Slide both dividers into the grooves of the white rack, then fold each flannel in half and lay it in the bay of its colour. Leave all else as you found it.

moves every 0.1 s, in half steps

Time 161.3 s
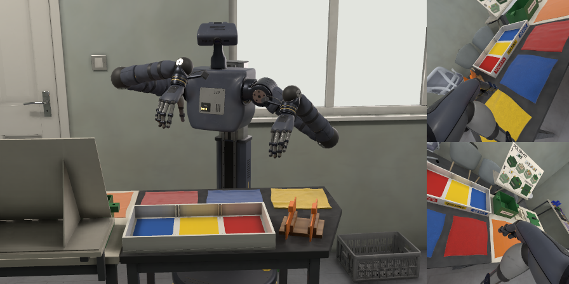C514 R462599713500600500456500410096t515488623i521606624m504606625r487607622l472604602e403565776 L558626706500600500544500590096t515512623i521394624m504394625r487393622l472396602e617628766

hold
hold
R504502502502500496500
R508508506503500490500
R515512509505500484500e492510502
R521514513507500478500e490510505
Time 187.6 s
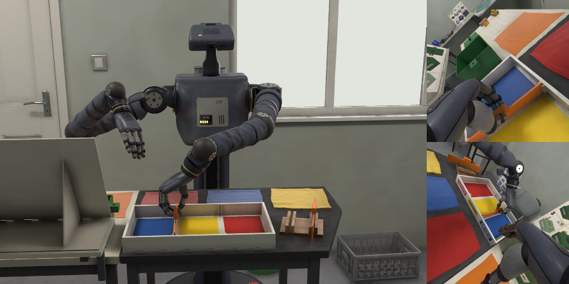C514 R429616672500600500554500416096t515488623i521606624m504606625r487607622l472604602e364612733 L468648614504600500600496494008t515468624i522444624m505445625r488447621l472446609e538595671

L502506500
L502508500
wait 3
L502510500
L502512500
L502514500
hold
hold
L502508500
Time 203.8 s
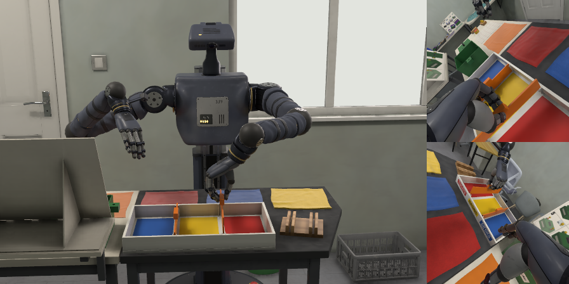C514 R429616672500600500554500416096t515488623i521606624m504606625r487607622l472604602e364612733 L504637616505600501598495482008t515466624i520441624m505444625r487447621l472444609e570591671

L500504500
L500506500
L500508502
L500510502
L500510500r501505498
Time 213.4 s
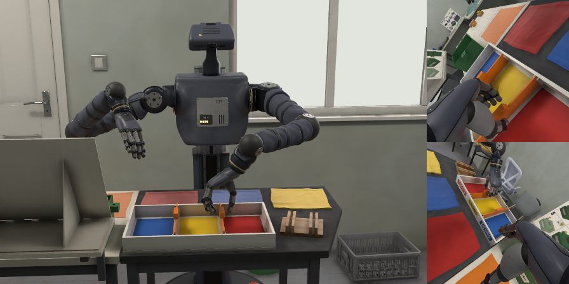C514 R429616672500600500554500416096t515488623i521606624m504606625r487607622l472604602e364612733 L504647616505599486599493486035t515478624i521428625m504428625r488427621l472425609e577597674

hold
Lt500503500i500497500m500497500r500497500l501497500
hold
Lt500503500i500497500
Ll500499500
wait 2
R502502500500498500500 L500494502
R502506498500494500500t500501500r500498500l500499501 L500486502t500501500i500499500m500498500r500499500l500499500
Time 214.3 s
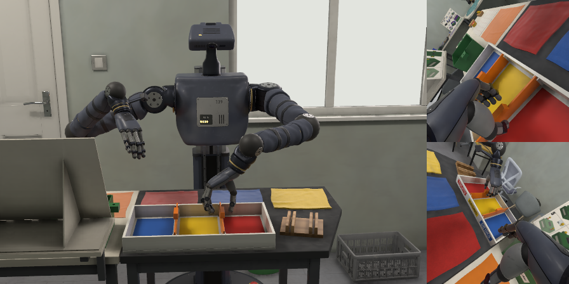C514 R430616672500600500555500416096t515488623i521606624m504606625r487607622l472604602e364613733 L503647616505599486599493486042t515482624i521425625m504425625r488424621l473422609e577597674

R502514498500490500500t500505502i500497501m500498500 L500472500
R504520500500484500500t500503501m500497500r500497500l500498501 L498462500t500503500i500497500m500497500r500497500l500498500
R508528500500478500500t500508502m500498500r500498500l500498501 L498456504i500498500l500498500e502472496
R512532499500474500500t500504500i500495500m500496500r500496500 L498458506t500503500i500498500l500498500
R516536501500470500500t500503501i500498501m500499500r500496500l500497502 L494474510504496502500
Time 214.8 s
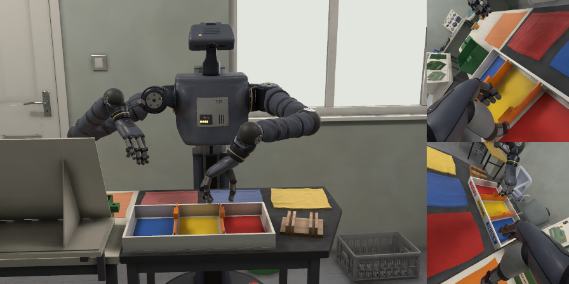C514 R431622672500600500568500427092t515496625i521602625m504603625r488603622l472602604e366617734 L503637617505599486599493486047t515484624i521422625m504422625r488421621l473420609e578591673

R518538505500468500500t500510502i500493502m500496501r500494500l500496502 L487490515508494502500i500499500m500499500r500499500l500499500
R520540509500466500500t500502500i500496500m500495500r500495500l500498501 L479500523508494502500i500499500l500499500
R521540513500466500500t500500499i500494499r500495500l500498501 L468500532508494504500t500501500i500498500m500499500r500499500l500499500
R521540515500466500500i500497498m500496499r500496500 L458500542510492504500i500499500l500499500
R525540517500466500500t500502499i500497498m500495500r500495500l501494503 L454498548510492504500i500499500m500499500r500499500l500499500
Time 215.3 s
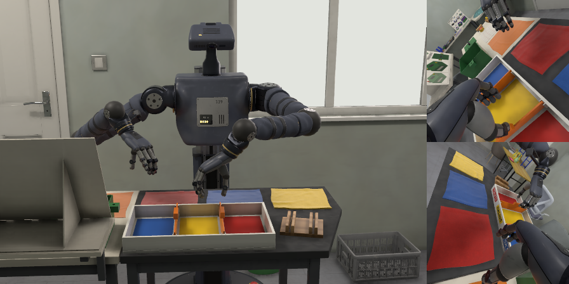C514 R437633675500600500587500451082t515498625i521593626m504597625r488595622l472598606e368622735 L496636624503600494600497492050t515486624i521420625m504421625r488420621l472418609e578592673

R525538519500468500500t500502499i500500499m500495500r500495500l501493503 L451500550510492504500l500499500
R525534521500468500500t500504500i500496500m500495500r500495500l501493503 L452500548510492504500t501501500i500499500m500499500r500498500l500499500e494498498
R527530521500474498500t500504500i500496500m500495500 L452504548l500499500e492494498
R529526521500478498500t500505500i500495500m500495500r500497500l500497501 L451506550502496502500t500502500i500499500m500499500l500499500
R529524525500480500500m500495500 L449512558500496500500t500501500
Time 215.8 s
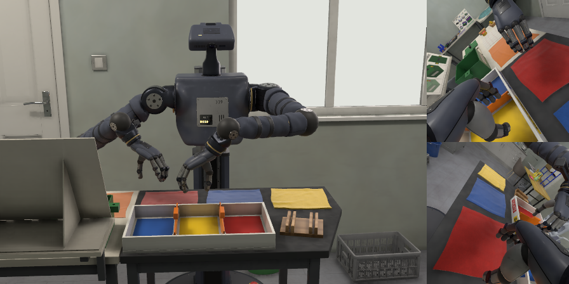C514 R444642680500600500597500476070t515503625i521588625m504589625r488589622l473590609e371626735 L483637637500600500600500497052t515487624i521420625m504420625r488419621l472417609e575592672

R531522530500482500500t500504500i500497500m500495500r500497500l500498500 L445518561500496500500t500501500i500499500m500499500l500499500
R530520534500482500500m500499500 L443524563500496500500
R528522533500482500500t500511500i500494500m500498500r500497500l500498500 L445530561500496500500t500501500i500499500m500499500r500499500l500499500
R526524531500482500500t500503500i500498500m500498500e512520501 L449534562500496502500e474506495
R527522529500482500500t500505500i500497500r500497500l500497500 L455534558500496502500t500501500i500499500
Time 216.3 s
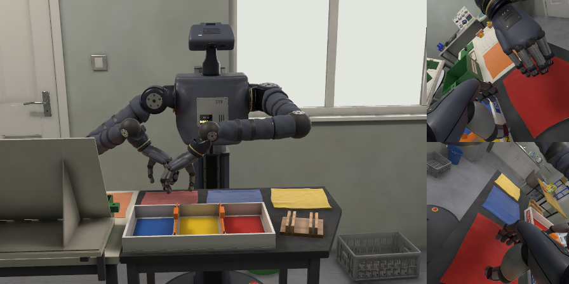C514 R452648688500600500600500494056t515512625i521582625m504585625r488585622l473587609e373630735 L468644654500600500600500501054t515488624i521419625m504418625r488418621l472416609e569594671

R523522525500482500500t500512499i500492500m500494500l500498500 L464532548500496500500
R519522521500486500500t500503500i500498500m500499500 L470530541500496500500
R515522519t500497500i500501500m500499500 L476532533
R513520515500498500500 L483532527
R509518512i500503500 L489530519
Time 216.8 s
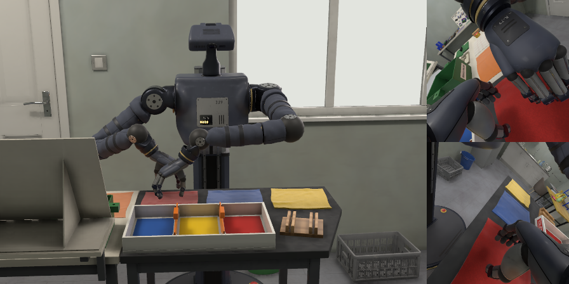C514 R456654694500600500600500504053t515513625i521581626m504582625r488583622l473585609e376634736 L460653665500600500600500504055t515488624i521418625m504418625r488418621l472415609e563597671

R506516508 L491524512
R504510504 L494518508
R502506502 L496512506
R502502502 L498506502
hold
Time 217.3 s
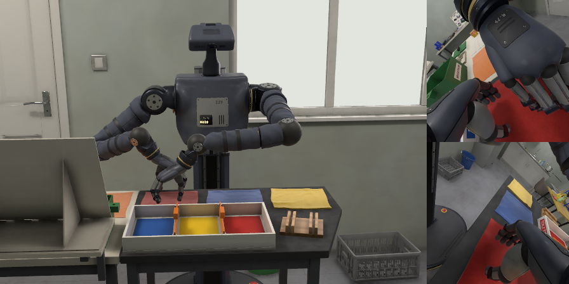C514 R457657695500600500600500504056t515511624i521582626m504582625r488583622l473585609e376635738 L458657667500600500600500504055t515488624i521418625m504418625r488418621l472415609e562600671

hold
hold
R500506500 L500504500
R502512500 L500508500
R502514502 L500512500
R502514500500500498500 L500512500
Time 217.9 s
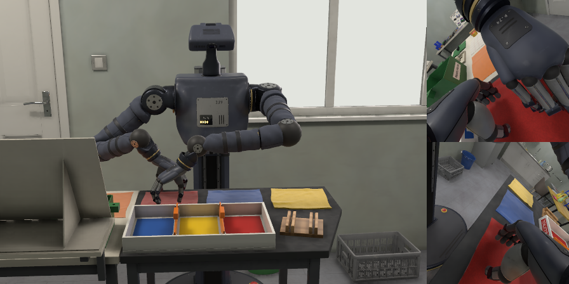C514 R458659696500600500600500504056t515511624i521582626m504582625r488583622l473585609e376635739 L458659667500600500600500504055t515488624i521418625m504418625r488418621l472415609e561601671

R502514500 L500512502
R500514500 L500512502
R500512500 L500510502
R500508500 L502508500
R500506500 L502506500
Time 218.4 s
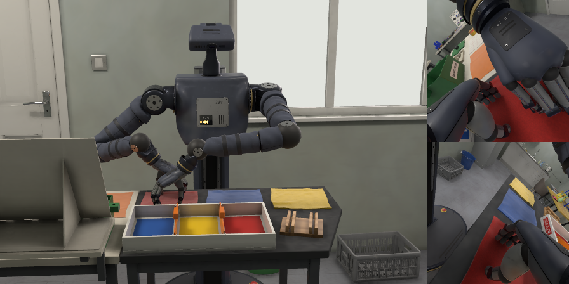C514 R458662695501600500600499504056t515511624i521582626m504582625r488583622l473585609e376636741 L458662667500600500600500504055t515488624i521418625m504418625r488418621l472415609e561603672

R500504500 L500504500
hold
Lm501499500
Rm500501500 Li499500500
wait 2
R500504500 L502502500t500501500
R502506498t500501500r500497500l500497500 L502504500t500499500r500503500l500503500
Rt500509499i500496500m500498500r500494500l500494500 Lt500492500i500504500m500502500r500506500l500506500
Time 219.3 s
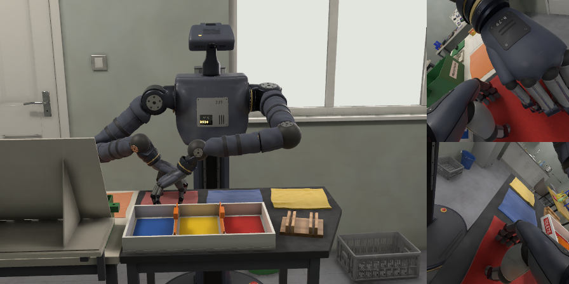C514 R458662695501600500600499504056t515511624i521582625m504582625r488581622l473583609e377636741 L458662667500600500600500504055t515488624i521418625m504418625r488419621l472417609e561603672

Rt501518498i500492499m500496500 Lt501485498i500508499m500504499
Rt501525496i500488498m500494499 Lt502479497i500511499m500506499
Rt502526495i500485498m500492499r500497500l500497500 Lt502478496i500513499m500508499r500503500l500503500
Rt501518496i500488499m500491499r500495500l500495500 Li500511499m500508499r500504500l500504500
Rt500504500i500494500m500493500r500493500l500493500 Lt500495500m500507500r500507500l500507500
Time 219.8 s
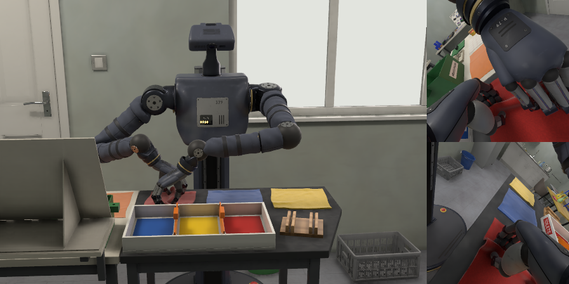C514 R458663695501600500600499504017t517539620i521569624m504574624r488574622l473576609e377636741 L458662667500600500600500504020t517463621i521430624m504426624r488426621l472424609e561603672

Rt499497501m500495500r500493500l500494500 Lt499502501i500504500m500505500
Rt499492502i500499500m500498500r500497500l500498500 Lt499507502i500500501m500502500r500503500l500502500
Rt499487503i500503501m500501501r500503500l500503500 Lt499512503i500496501m500499501r500497500l500497500
Rt499484503i500506501m500503501r500506500l500506500 Lt499515503i500494501m500497501r500495500l500495500
Rt499486503i500507501 Lt499513502i500493501r500495500
